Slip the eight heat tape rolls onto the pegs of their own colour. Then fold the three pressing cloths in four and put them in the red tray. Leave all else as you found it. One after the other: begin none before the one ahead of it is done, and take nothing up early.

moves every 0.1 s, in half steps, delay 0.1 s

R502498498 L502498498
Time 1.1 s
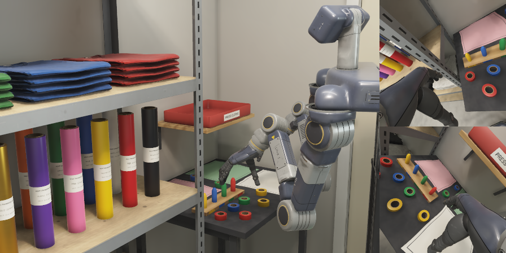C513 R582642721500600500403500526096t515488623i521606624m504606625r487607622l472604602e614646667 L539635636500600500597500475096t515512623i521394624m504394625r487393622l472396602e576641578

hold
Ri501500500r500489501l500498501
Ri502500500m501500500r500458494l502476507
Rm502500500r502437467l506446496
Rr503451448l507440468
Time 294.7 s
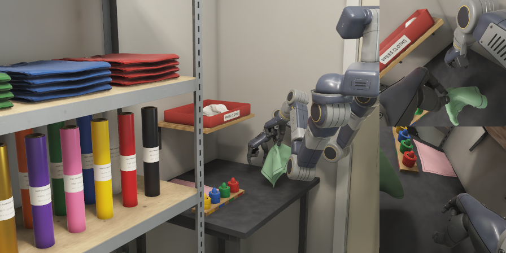C513 R573661775500600500401500486032t515514624i515579626m506543574r490540566l479539559e651636734 L588629738505600505573500432000t516465625i517451625m506455562r490457556l478458551e598632662

L491532489
L489542487
L487546487
L487546485
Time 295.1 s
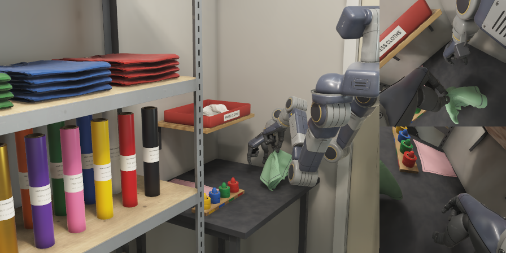C513 R573661775500600500401500486032t515514624i515579626m506543574r490540566l479539559e651636734 L585637735505600505574500432000t516465625i517451625m506455562r490457556l478458551e599637655

L487546483502500500500
L487548481502500498500
L485546477502500498500
L485542477
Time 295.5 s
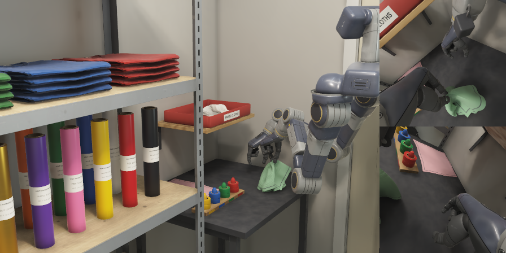C513 R573661775500600500401500486032t515514624i515579626m506543574r490540566l479539559e651636734 L582648732506600506573500432000t516465625i517451625m506455562r490457556l478458551e600641646

L483540477504500498500
L482540475
L482540473
L482538471502500498500
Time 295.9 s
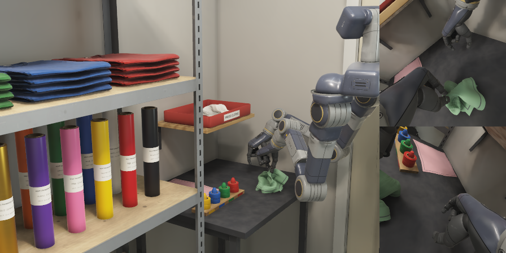C513 R573661775500600500401500486032t515514624i515579626m506543574r490540566l479539559e651636734 L578657727507600507573500432000t516465625i517451625m506455562r490457556l478458551e602644637

L480536467
L478534463502500500500
L480532463504500500500
L482530465
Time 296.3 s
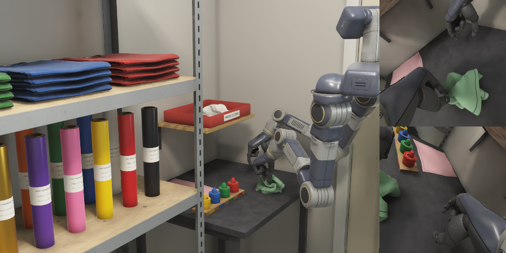C513 R573661775500600500401500486032t515514624i515579626m506543574r490540566l479539559e651636734 L574665720508599509573500432000t516465625i517451625m506455562r490457556l478458551e605646627

L482528469502498498500
L484526475
L487520479
L491512485
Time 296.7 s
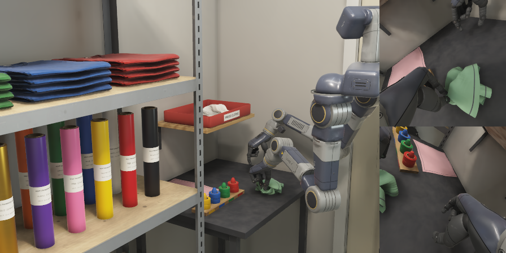C513 R573661775500600500401500486032t515514624i515579626m506543574r490540566l479539559e651636734 L570670715509599510574500432000t516465625i517451625m506455562r490457556l478458551e608646621

L495504490
L498500496502500500500
hold
hold
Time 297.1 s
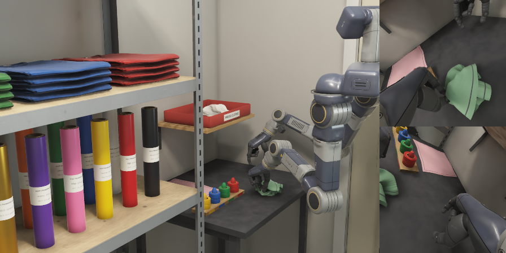C513 R573661775500600500401500486032t515514624i515579626m506543574r490540566l479539559e651636734 L569671714509599511574500432000t516465625i517451625m506455562r490457556l478458551e609646620

L502476498496500502500t504463482i507533480
L504454500492500506500t503473488i505522488m500501503r500501502l500501501
L503450522487498511500t500492496i500500497m500502507r500501503l501502505
L503458546481494515500t499506499i498484500m500501506r500502508l501503506
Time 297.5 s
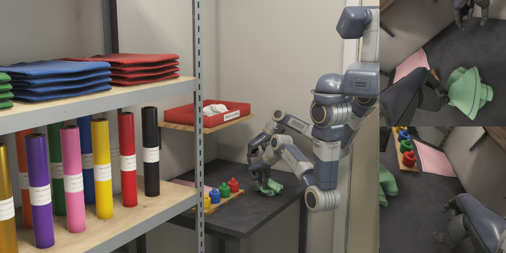C513 R573660775500600500401500486032t515514624i515579626m506543574r490540566l479539559e651636734 L569664715505600505574500433000t516464624i517450625m507456566r490458558l478459552e606646626

L506474566477492519500t499509500i498483500m500501508r500501505l501502506
L506488572477492519500t499511501i498484501m500500505
L504504570479492517500t500505501i499494501r500500502
L502518562483492515500m500499501l500500501
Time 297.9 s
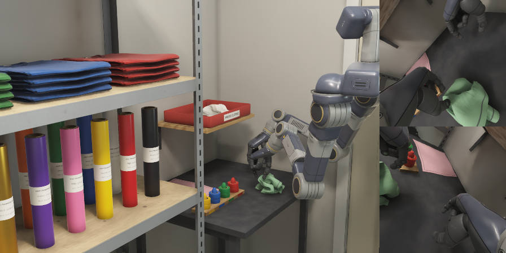C513 R573661775500600500401500486032t515514624i515579626m506543574r490540566l479539559e651636734 L570661730491599488578500438014t514473624i515432625m507457573r490459563l479461558e599641646

L501524546487494511500i500502500r500500502l500500501
L500520530490496507500r500500502
L499510514496498504500i500501500
Lr500501501
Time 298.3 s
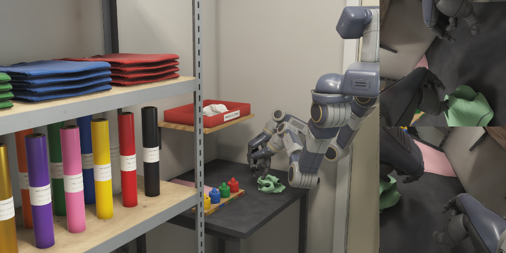C513 R573661775500600500401500486032t515514624i515579626m506543574r490540566l479539559e651636734 L569665737486597480581500441014t515473625i515433625m507456574r490459566l478461559e598636655

L500500498
hold
Lt500496500i500503500
Lt500494500i500505500
Lt500494500i500505500
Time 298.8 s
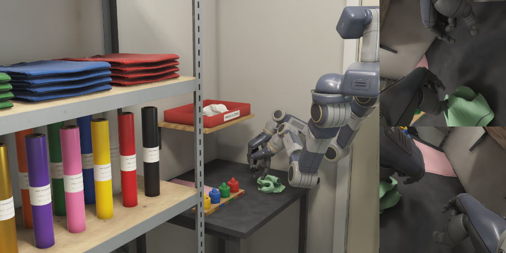C513 R573661775500600500401500486032t515514624i515579626m506543574r490540566l479539559e651636734 L569665737486597480580500441009t515470625i515436626m507456574r490460566l478461559e598636655

Lt501494500i501506500
Lt501495500i501506500
Lt500495500i501506500
Lt500495500i501506500
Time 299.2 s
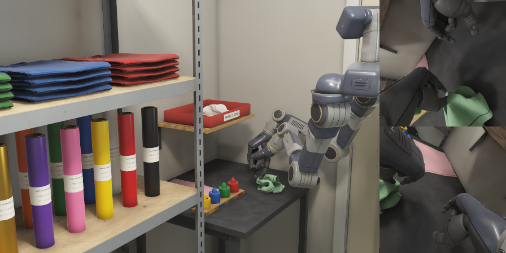C513 R573661775500600500401500486032t515514624i515579626m506543574r490540566l479539559e651636734 L569665737486597481580500441000t515464625i516443626m507456574r490460566l478461559e598636655

Lt500494500i501506500
Lt500494499i501506499
Lt500493499i501506498
hold
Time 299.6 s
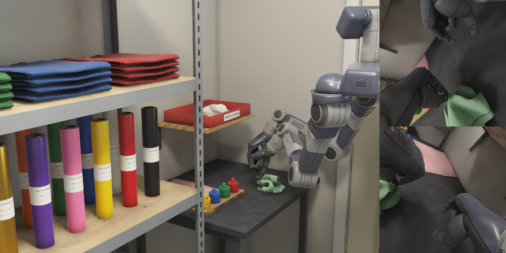C513 R573661775500600500401500486032t515514624i515579626m506543574r490540566l479539559e651636734 L569665737486597481580500441000t515459625i517448626m507456574r490460566l478461559e598636655

hold
Lt500494499
L500496498i500505499
Re500494500 L500490498e504494502
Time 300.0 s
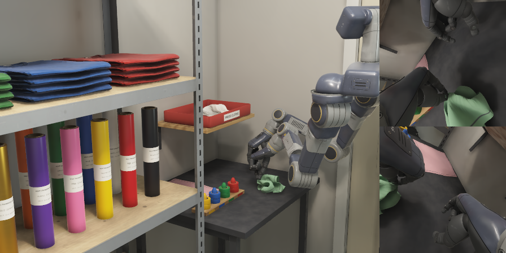C513 R573661775500600500401500486032t515514624i515579626m506543574r490540566l479539559e651636734 L569665737486597481580500441000t514458625i517447626m507456574r490460566l478461559e598636655

R500500498e502488500 L500486498e504488502
Re504484498 L502484498t501492498i501508498e502482500
Re504482496 L502480498t502485495i503515495m500500498r500499498l501499498e500480500
Re504480496 L502476498t503478492i504520492m500500497r500500497e500476500
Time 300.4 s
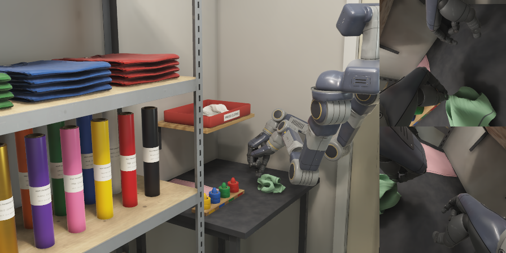C513 R573661775500600500401500486032t515514624i515579626m506543574r490540566l479539559e652633733 L569662737485597481580500441000t514458626i517448626m507456573r490460566l479461559e599633655

R502500496e504476494 L502472498i503520491m500500497r500500497l501499497e500472500
Re504472494 L500468498t503477491i503520491m500500497r500500497e500468500
Re504468494 L500466496m500500497r500500497l500500498e498464500
Re504466496 L500462496m500500497r500500497l500500498e498462500
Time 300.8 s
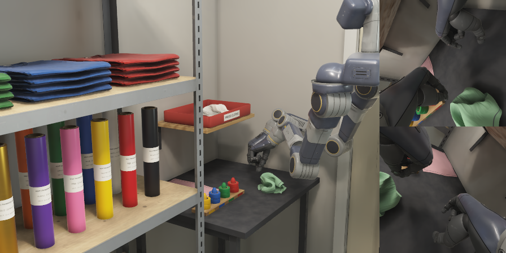C513 R573661775500600500401500486032t515514624i515579626m506543574r490540566l479539559e653628731 L569655737485597481580500441000t513457625i517449626m507456569r490460562l479460556e599626655

Re502464496 L500460498t502500499i500501500r500499498l500499498e500460502
Re502462496 L502458498m500500501r500499501l500500501e500458502
Re502460496 L502456498t503492497i501509497m500500503r500500503l500501503e500458502
Re500460496 L500456498t503485494i502515494m500500501r500500501l500500501e498458502
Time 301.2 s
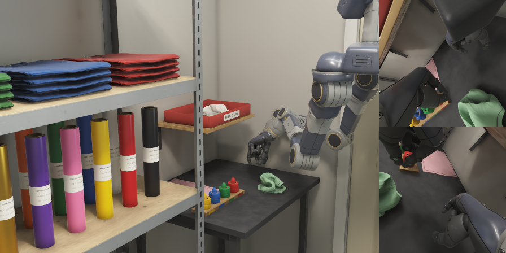C513 R573661775500600500401500486032t515514624i515579626m506543574r490540566l479539559e654620730 L569646737486597481580500441000t514459625i517448626m507456569r490459562l478460556e599617655

Re500460498 L500456498t502484494i502515494m500500498r500499498l500499498e498458502
Re500460498 L500454496m500500497r500500497l501499498e498458502
Re498460500 L502452496t503483493i503517493m500500497r500500497l501499498e500458502
Re498458500 L502454498m500500497r500499497l500499498e500458502
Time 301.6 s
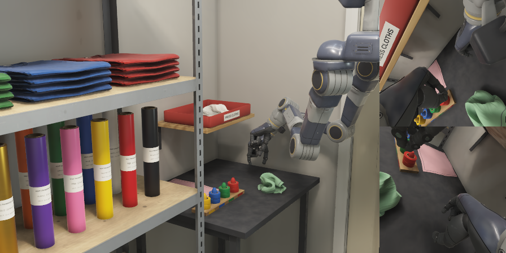C513 R573661775500600500401500486032t515514624i515579626m506543574r490540566l479539559e654611729 L569636737486597481580500441000t513458624i517449626m507456567r490459560l479459554e599608655

Re496456500 L500456498t504483494r500499498e498456502
Re496456502 L500458498t504484494i502516493m500499498r500499498l500500499e498456502
Re494456504 L500458498t503485495i501515494e500458502
Re494456504 L502460498i502514495e500458500
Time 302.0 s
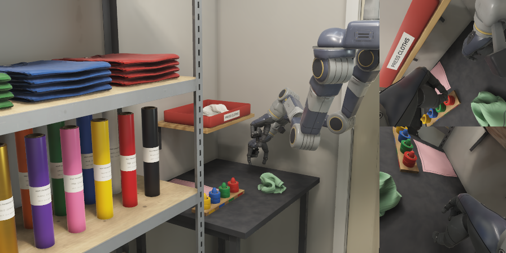C513 R573661775500600500401500486032t515514624i515579626m506543574r490540566l479539559e654602729 L569627737486597481580500441000t513458624i517449625m507455564r490458557l478459552e599599655

Re492454504 L502464496t504486495e500458500
Re490456507 L500468496t503499500i499500500m500501502r500500502l501501502e500462498
Re490462507 L500470498i498499500m500501506r500501505l501501504e498468500
Re492470506 L500474498m500501507r500501506l500501505e498474502
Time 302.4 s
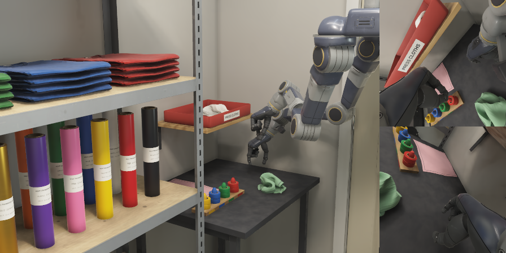C513 R573661775500600500401500486032t515514624i515579626m506543574r490540566l479539559e652593730 L569620737486597481580500441000t514460625i517448626m507456566r490458559l479460554e599591655

R500496498e492476504 L500476498t503484494i502515494m500500503r500501503l500501502e500478502
Re494478504 L502480496t503479492i503519492m500500498r500500498l500500498e500482502
L502484496e498486500
L500490496t504482493i503517493m500500497r500500497e498490502
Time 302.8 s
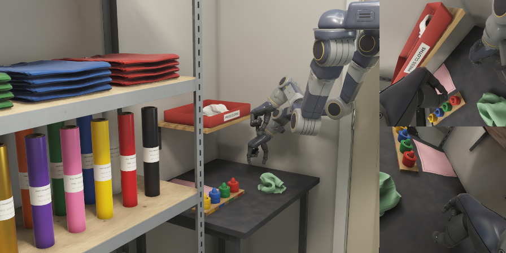C513 R573661775500600500401500486032t515514624i515579626m506543574r490540566l479539559e651588731 L569616737485597481580500441000t513457624i517449625m507456568r490459560l479460554e599587655

L500494498t504484494i502516494m500500497r500499497l500499498
Lt504485494i502515494
Lt503492497i499508497m500499499r499499499
Lt502500500i495498500m500500503r500500503l501501502
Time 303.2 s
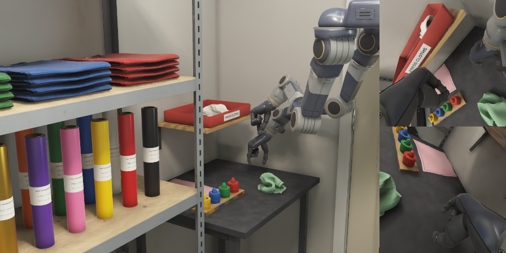C513 R573661775500600500401500486032t515514624i515579626m506543574r490540566l479539559e651588731 L569616737486597481580500441000t511455623i522454624m507456565r490458558l478459552e599587655

Lm500501506r500501505l501501504
Lm500501506r500501506l501501505
Lt506498500i499497501m500500505r500501504l500501504
Lr500501503
